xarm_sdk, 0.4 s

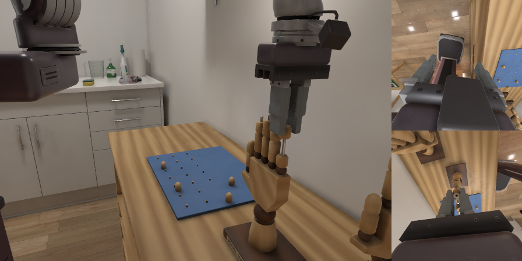R -172 -621 274, 0 1 -100, -24 97 0, 17. L 346 -48 276, 0 0 -100, 0 -100 0, 94. Base. Camera -555 -450 394, 95 -7 -31, -8 -100 0
right.set_servo_cartesian([-172.2, -621.0, 274.3, 179.7, 0.4, -166.1])
right.set_gripper_position(158)
left.set_servo_cartesian([346.0, -47.9, 276.2, -180.0, -0.1, 0.0])
left.set_gripper_position(850)
base.move(0.0, 0.0, 0.0)

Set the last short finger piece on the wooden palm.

right.set_servo_cartesian([-172.1, -620.7, 271.0, 179.7, 0.3, -166.1])
right.set_gripper_position(0)
left.set_servo_cartesian([346.0, -48.0, 276.1, -180.0, -0.1, 0.0])
